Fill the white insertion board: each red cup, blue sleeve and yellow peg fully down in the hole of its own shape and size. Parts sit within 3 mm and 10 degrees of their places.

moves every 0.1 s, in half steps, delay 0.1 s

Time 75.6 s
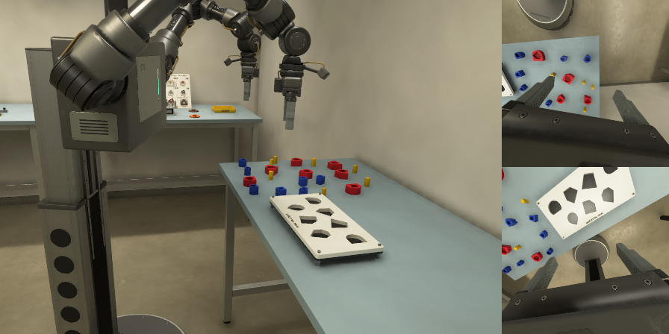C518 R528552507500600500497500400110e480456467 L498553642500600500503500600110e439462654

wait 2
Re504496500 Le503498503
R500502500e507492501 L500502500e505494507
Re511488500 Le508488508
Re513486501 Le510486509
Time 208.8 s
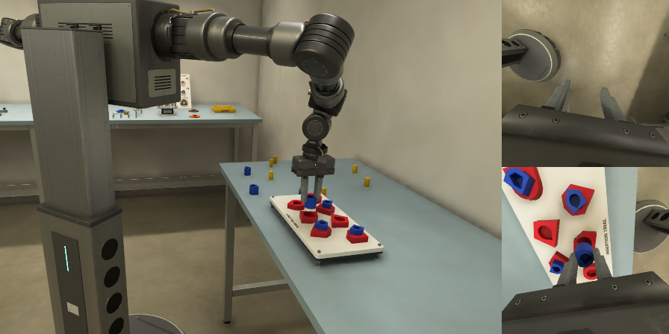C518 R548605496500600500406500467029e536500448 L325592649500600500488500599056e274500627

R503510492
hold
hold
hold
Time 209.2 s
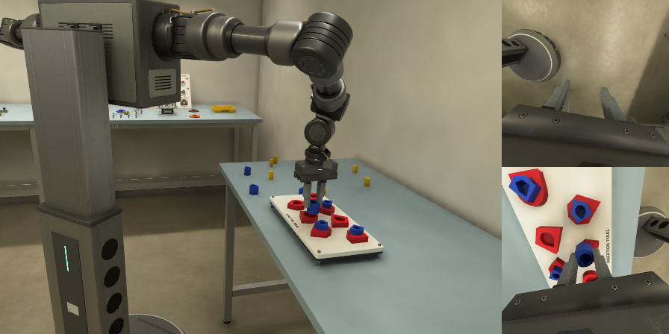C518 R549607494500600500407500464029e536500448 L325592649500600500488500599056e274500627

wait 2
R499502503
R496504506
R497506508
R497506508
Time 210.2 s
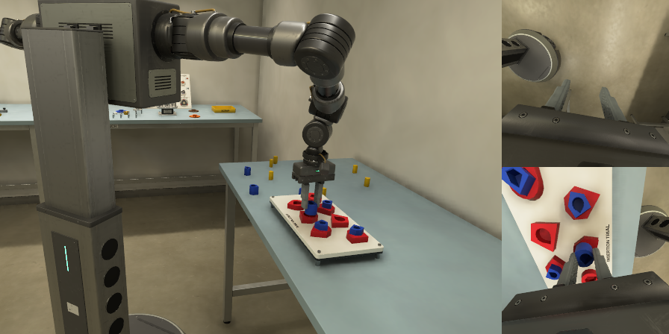C518 R548609497500600500407500464029e538500451 L325592649500600500488500599056e274500627

R498508505
R499510503
R500510500
R500510500
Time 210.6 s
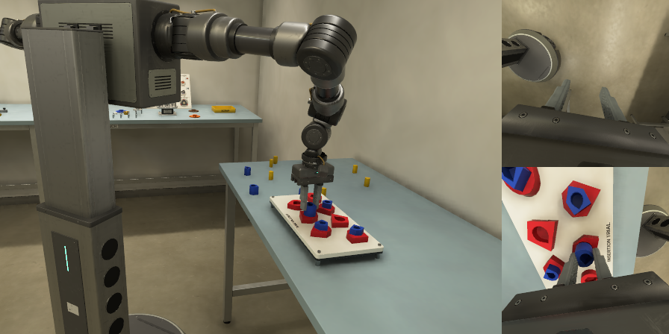C518 R547611498500600500407500464029e540501452 L325592649500600500488500599056e274500627

R500510500
R500510500
R500510500e510494513
R500510500e511492517
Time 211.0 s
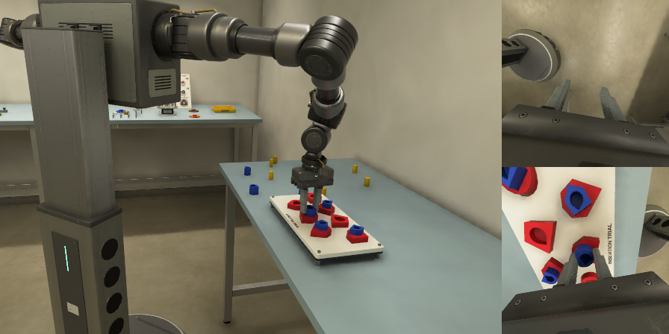C518 R547614498500600500407500464029e541500454 L325592649500600500488500599056e274500627

R500508500e509494516
R500506500
R500502500
hold
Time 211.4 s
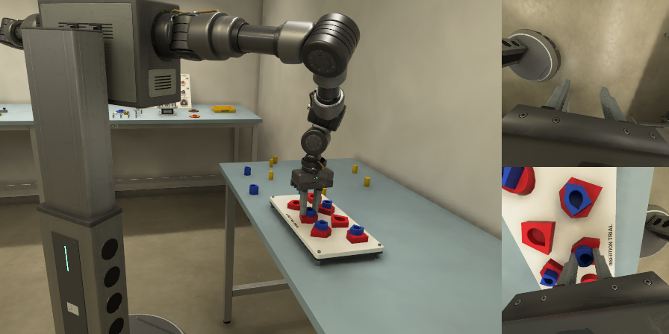C518 R547615498500600500407501464029e542499456 L325592649500600500488500599056e274500627

hold
R500500500
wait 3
R500500500500500500510
hold
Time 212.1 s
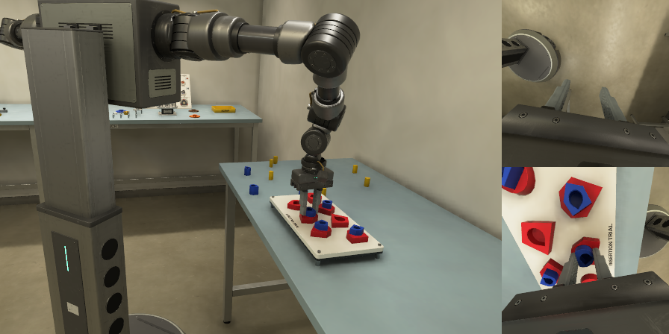C518 R547615498500600500407500464029e542499456 L325592649500600500488500599056e274500627

hold
hold
hold
R500490500
R500476500
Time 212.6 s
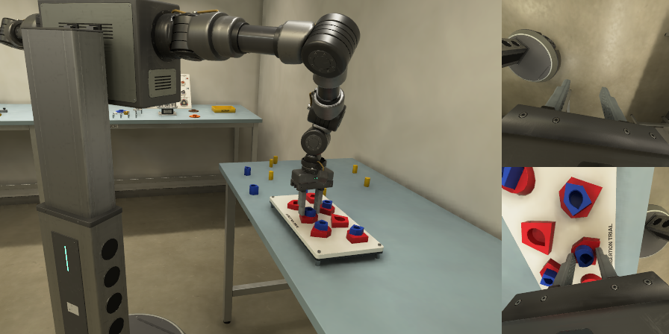C518 R547614498500600500407500464039e542499455 L325592649500600500488500599056e274500627

R492466512
R483466527500498500515
R470478552500494500500
R456490577498492501500
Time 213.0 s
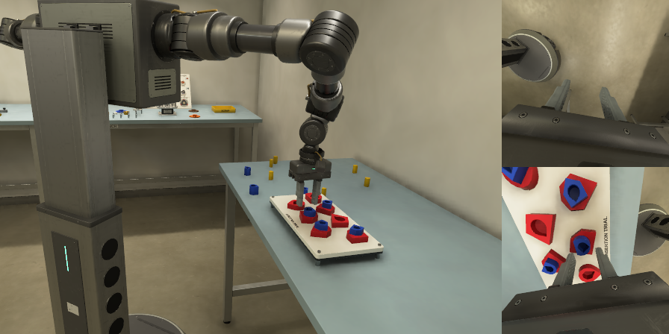C518 R545608501501600501407501463042e541498454 L325592649500600500488500599056e274500627

R449502591498492501500
R449506591500492500500
R447508590500492500500
R447508590500492500500
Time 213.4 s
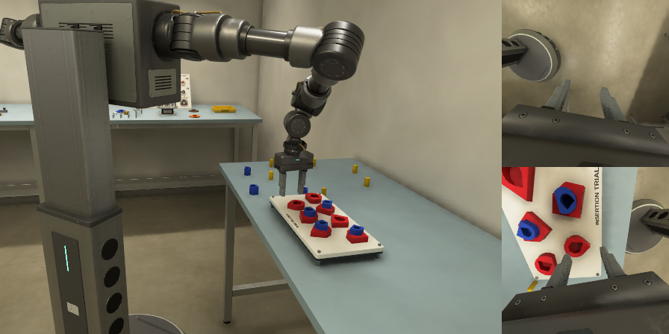C518 R533608522500600500410500457054e552503475 L325592649499600500488500599056e274500627

R445508590500492500500e535522624
R447508590501492502500
R447508592501492502500
R448510589500492500500
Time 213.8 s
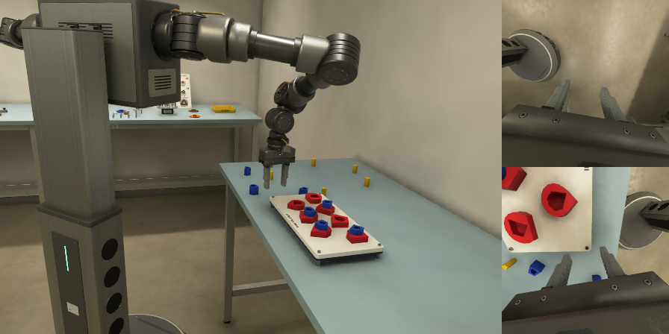C518 R522610541500600500412500452054e557508502 L325592649500600500488500599056e274500627

R450508586500492500500
R450508582500494500500
R455512573500494500500e481514610
R464516563500494500500
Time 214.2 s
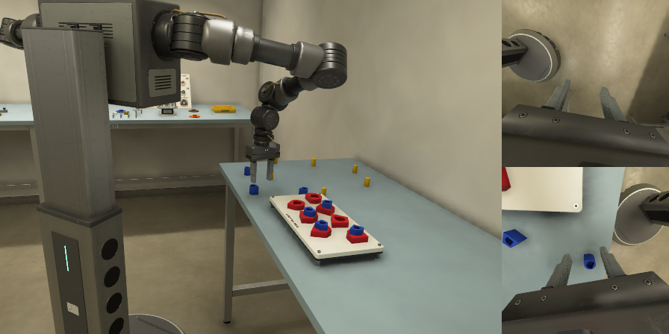C518 R512612558500600500415500448054e554512526 L325592649499600500488500599056e274500627

R476516545
R484516524
R493512509
R498506501
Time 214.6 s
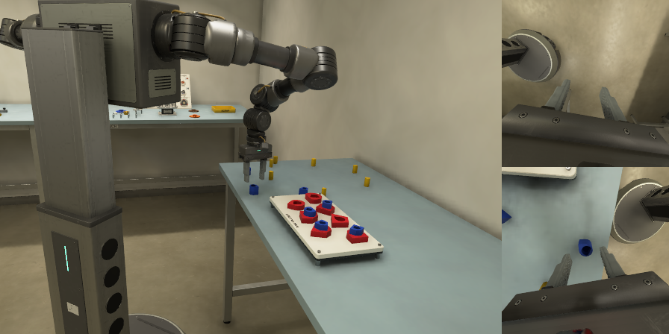C518 R508616564500600500416500446054e552515535 L325592649500600500488500599056e274500627

R500502500
R500502500500498500500
hold
hold
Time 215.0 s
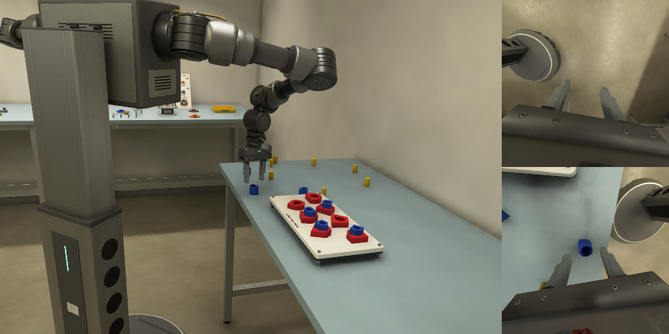C518 R508616564500600500416500446054e552515535 L325592649500600500488500599056e274500627

R500506500500498500489
R499514498
R499526498500496500500
R500532500
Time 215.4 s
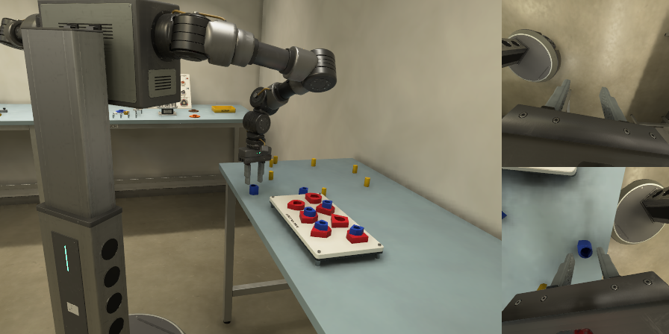C518 R508619564500600500417500444043e551517535 L325592649500600500488500599056e274500627

R500528500
R500518500
hold
R500502500
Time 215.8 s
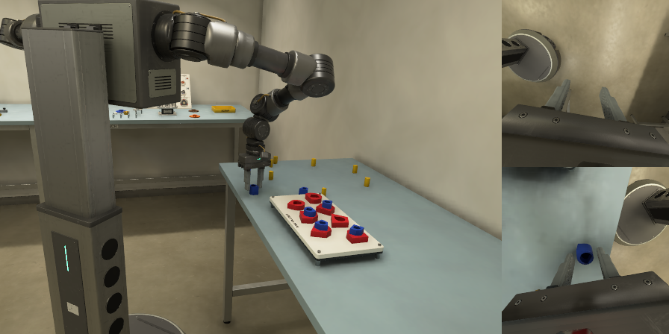C518 R508623564500600500417500444043e550520535 L325592649500600500488500599056e274500627

R500500500
R500500500500498500482
hold
hold
hold
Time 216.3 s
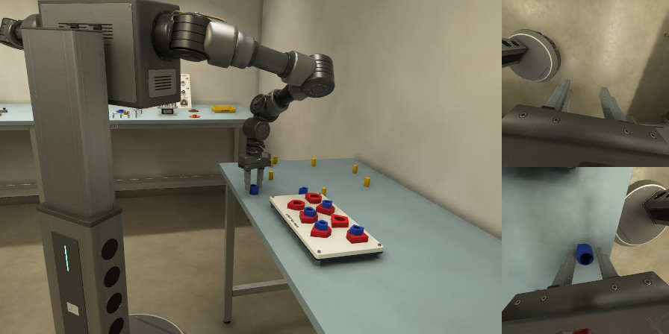C518 R508623564500600500418500443028e550520535 L325592649500600500488500599056e274500627

hold
hold
R500500500500502500496
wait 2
R502482499
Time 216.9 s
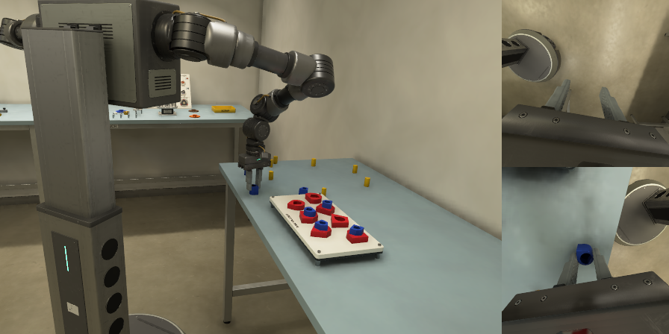C518 R508623564500600500417500444028e550520535 L325592649500600500488500599056e274500627

R503464497500504500500
R512446486500520500500
R523440473500540500500
R537452458500562500500
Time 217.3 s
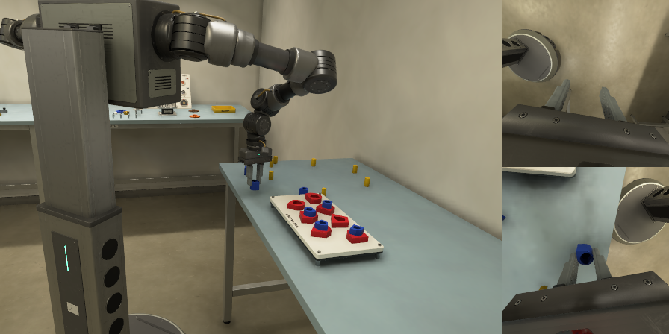C518 R509617563500600500414500448028e552516533 L325592649500600500488500599056e274500627

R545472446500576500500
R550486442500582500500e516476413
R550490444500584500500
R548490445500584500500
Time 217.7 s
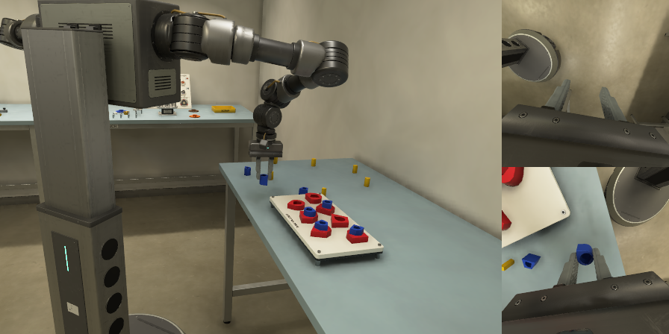C518 R519609552500600500400500504028e557509512 L325592649500600500488500599056e274500627

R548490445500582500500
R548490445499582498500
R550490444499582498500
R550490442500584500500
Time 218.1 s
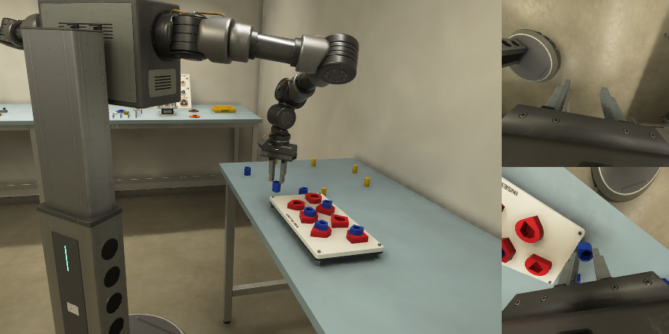C518 R528607542500600500416500555024e557507498 L325592649500600500488500599056e274500627

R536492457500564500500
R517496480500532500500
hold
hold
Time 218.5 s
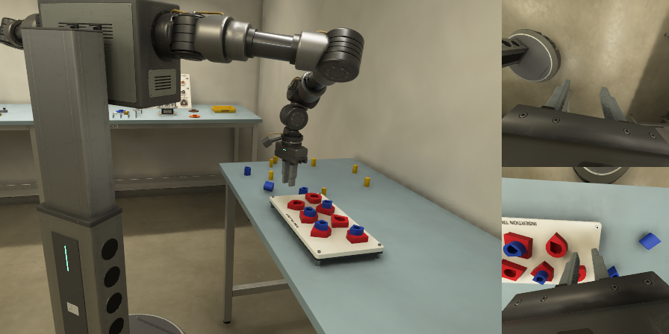C518 R535606533500600500449500586024e555504485 L325592649500600500488500599056e274500627

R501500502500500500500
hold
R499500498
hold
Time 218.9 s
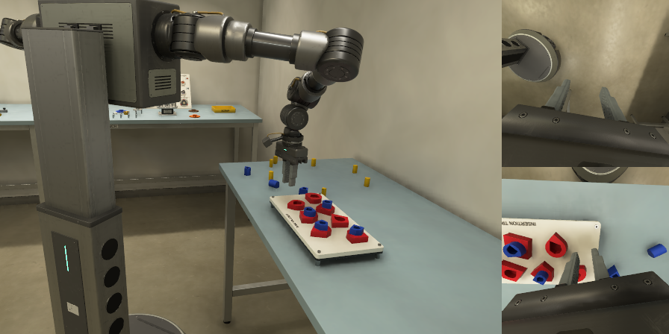C518 R535606534500600500449500586024e554504485 L325592649500600500488500599056e274500627

R499500503500502500525
R498500512500508500500
R497502523500516500500
R496506541500528500500
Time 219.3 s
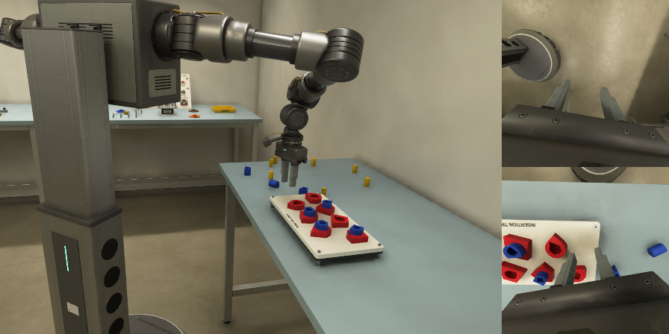C518 R535606535500600500452500588048e555505487 L325592649500600500488500599056e274500627

R494508559500542500500
R493510577500556500500
R492512588500564500500
R490512595500568500500
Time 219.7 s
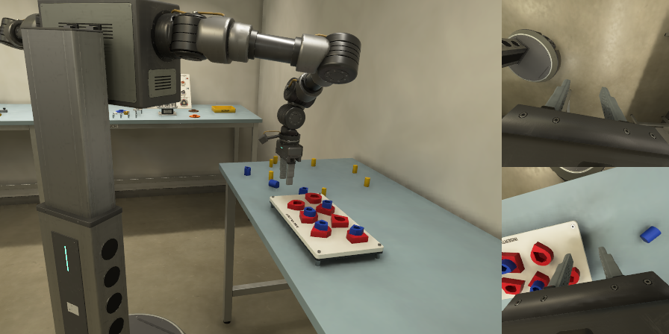C518 R534608548500600500484500599049e557508503 L325592649500600500488500599056e274500627

R489510593500566500500
R490510589500564500500e492510594
R491512582500560500500
R493512570500552500500
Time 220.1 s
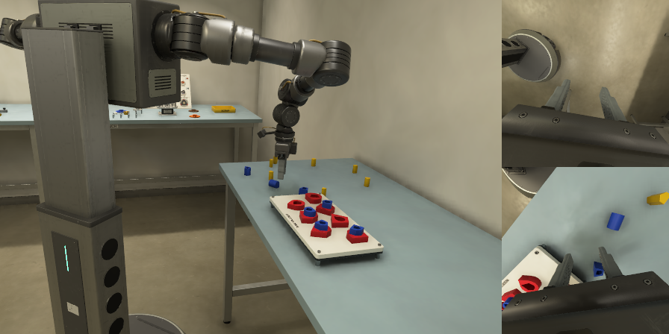C518 R532610567500600500530500595049e555511522 L325592649500600500488500599056e274500627

R493512560500544500500
R493514546502536499500
R495516535502526499500
R498516520500516500500
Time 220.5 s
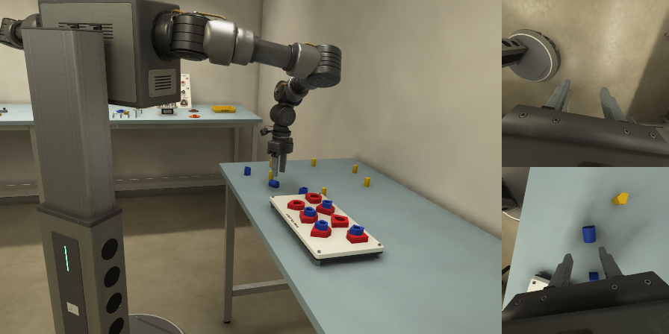C518 R530613578500600500555500583049e553513530 L325592649500600500488500599056e274500627

R500512511
R502508504500502500500
hold
hold
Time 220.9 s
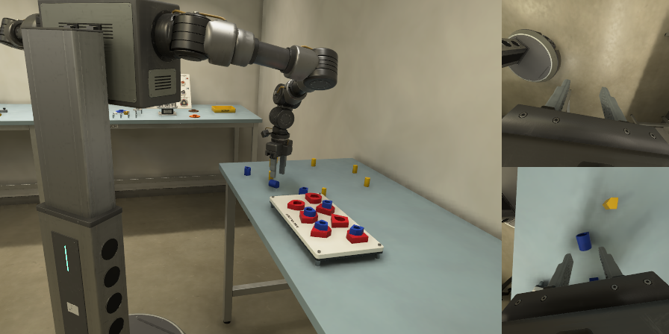C518 R530616581500600500562500579049e552515534 L325592649500600500488500599056e274500627

R499500498
hold
hold
R500500500496500495493
R498502501491500489500
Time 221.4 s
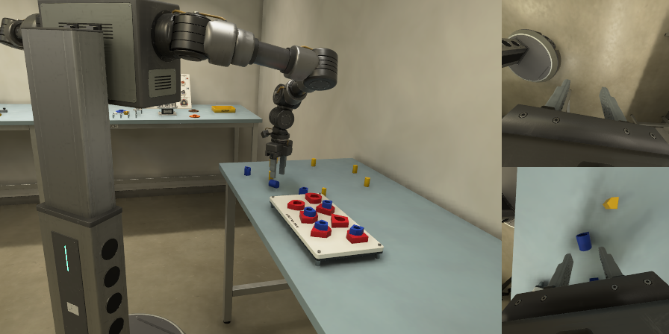C518 R530616581500600500562500579049e552515534 L325592649500600500488500599056e274500627

R495502504485500480500
R492504506478500473500e462498596
R492504508475502467500e446486620
R494502507472502464500e430482632
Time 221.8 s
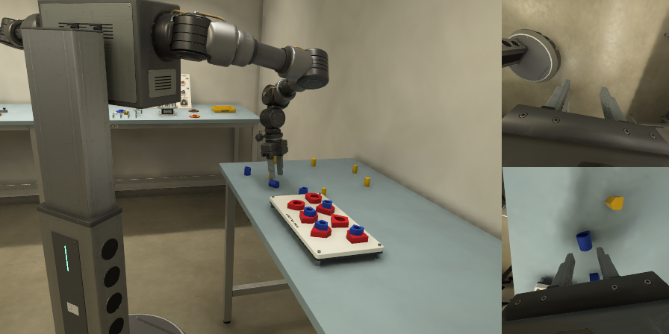C518 R529617582518597485562500579042e545515552 L325592649499600500488500599056e274500627

R493502505471500462500e412490632
R493502505471500462500e401500622
R493502505472500464500e392506610
R495504504473502468500e387516597
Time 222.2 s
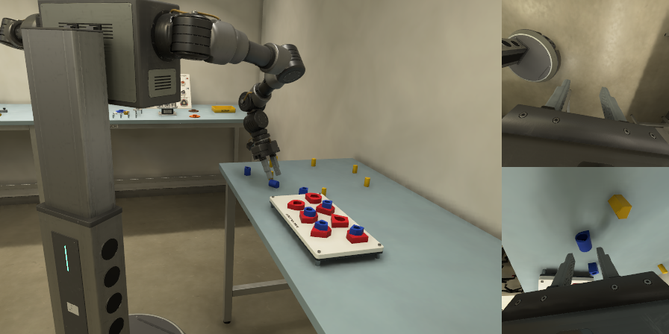C518 R528617583542584467562500578042e525514577 L325592649499600500488500599056e274500627

R497510503478500473500
R498518501482500477500
R501526497489500485500
R503530497495500493500
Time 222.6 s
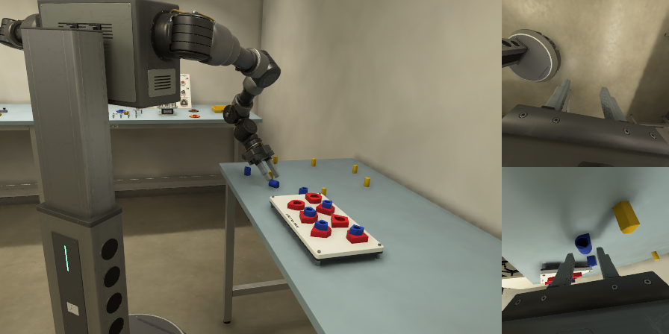C518 R527620583554572457563500578042e511520586 L325593649500600500488500599056e274500627

R505524496
R503516497
R502508499
R500504500500500500481
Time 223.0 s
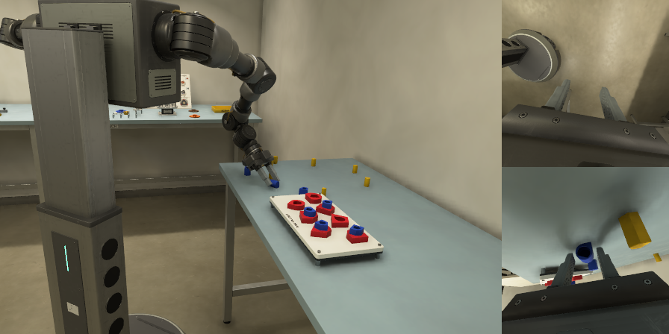C518 R528625582555571456563500578042e507526586 L325592649500600500488500599056e274500627

hold
hold
hold
hold
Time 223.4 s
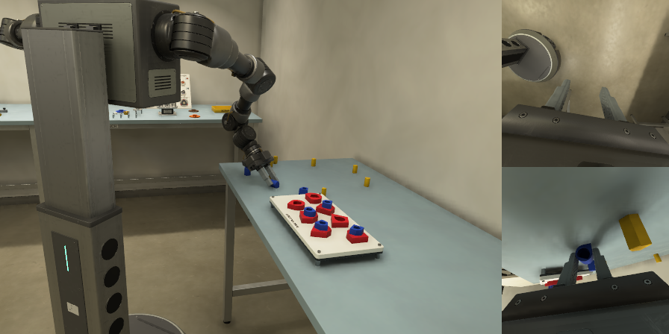C518 R528625583555571456563500578028e507526586 L325592649500600500488500599056e274500627

hold
R500500500500500500493
R500500500500500500504
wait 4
R499488498501500502500
R497478499505500507500
R494480500514500518500
R489490500523500529500
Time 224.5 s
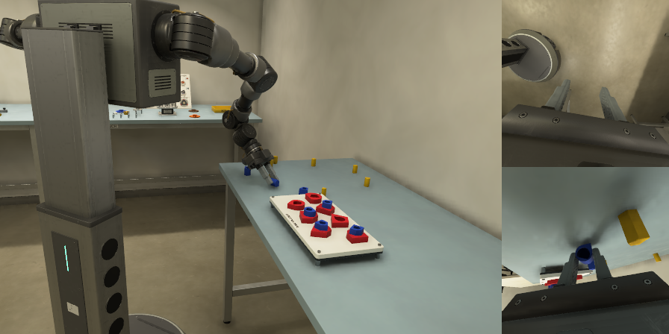C518 R527622583553574458562500578028e513521584 L325593649500600500488500599056e274500627

R485498500528500536500
R485500500532500539500
R483502501532502539500e598474407
R481500501532502541500e594496389
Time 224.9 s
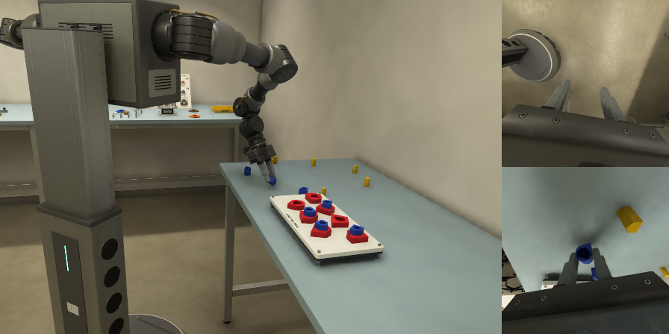C518 R524621583532591475562500578028e532512570 L325592649500600500488500599056e274500627

R481500501532500541500e587508377
R485500500532500539500
R485502500532500539500
R483500501532500541500
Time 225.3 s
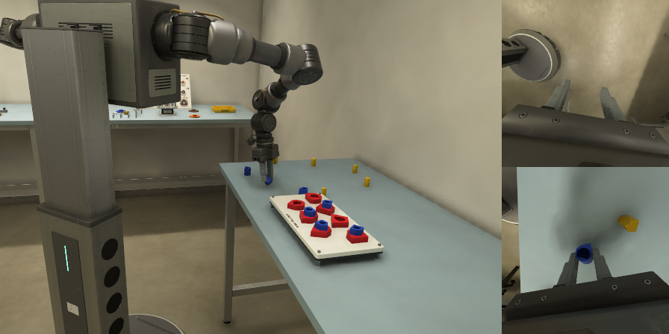C518 R520621583505600496563500578028e548513547 L325592649500600500488500599056e274500627

R483500501532500541500
R484500503534500540500
R484500503534500540500
R483500501532500539500
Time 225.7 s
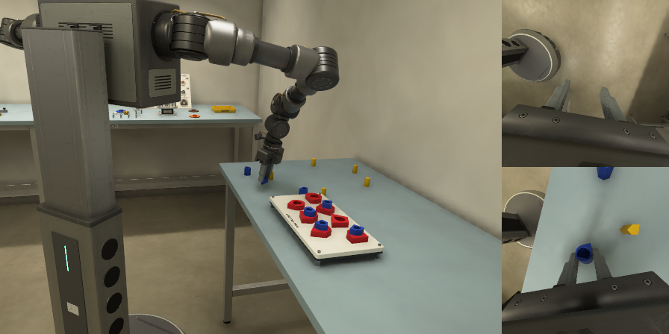C518 R517621583481597515563500578028e553515530 L325592649500600500488500599056e274500627

R483500501532500539500
R485500500531500537500
R487502501527502532500
R491506499522500526500
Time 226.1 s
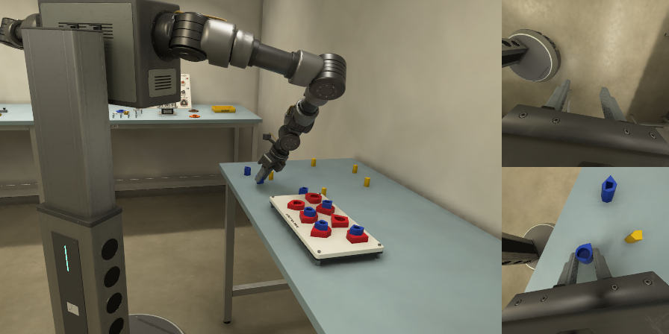C518 R513621584454581537563500578028e554521513 L325592649500600500488500599056e274500627

R493512499516500517500
R497514499509500511500
R497510499504500505500
R500504500
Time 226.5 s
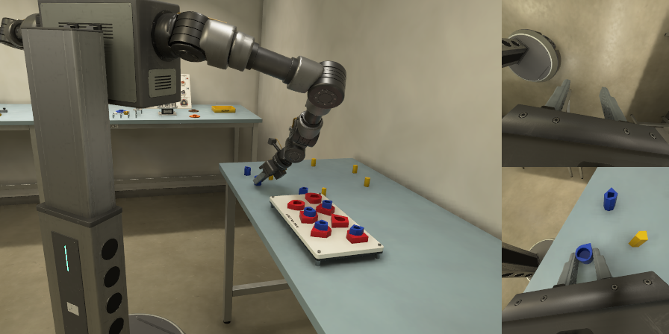C518 R512623584445571544563500578028e553524511 L325592649500600500488500599056e274500627

hold
hold
R500502500
R500504500
R500506500e500500511
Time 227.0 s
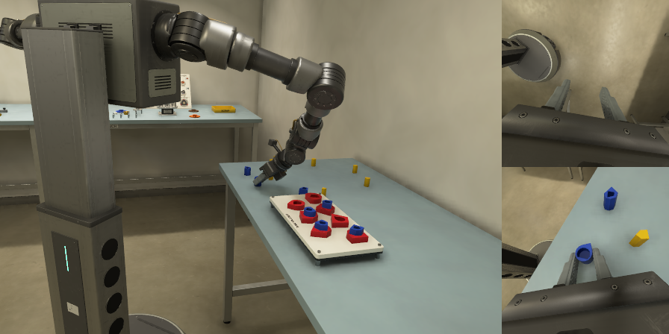C518 R512624584445571544563500578028e553525511 L325592649500600500488500599056e274500627

R500508500
R500508500
R500500500
hold
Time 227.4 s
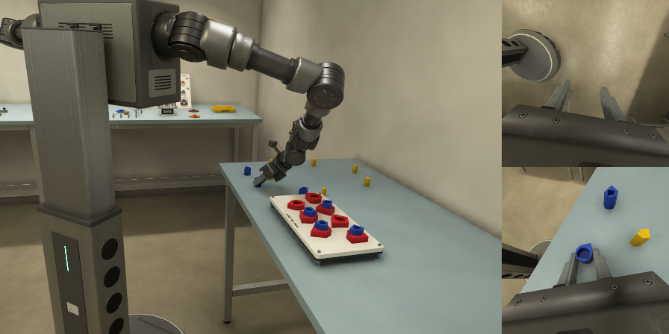C518 R512624584445570545563500578028e553525512 L325592649500600500488500599056e274500627

hold
hold
hold
hold
R499500498500500500512
